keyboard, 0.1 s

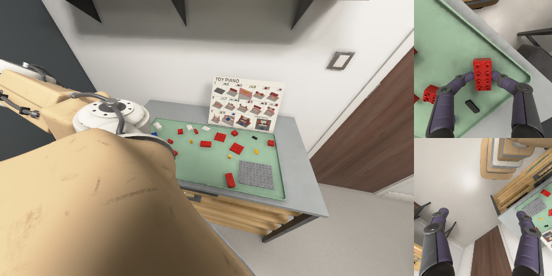R 335 194 -108, 0 100 0, -53 0 85, 126, tips 0 -74 146, 0 74 147. L -349 589 418, 0 100 1, -89 0 -46, 30, tips 0 23 146, 0 -23 147. Base. Head 58 46. Camera 613, 0 72 70, 100 0 0

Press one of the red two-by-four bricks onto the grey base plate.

L> x18 thumb 0 -1 0 index 0 1 0
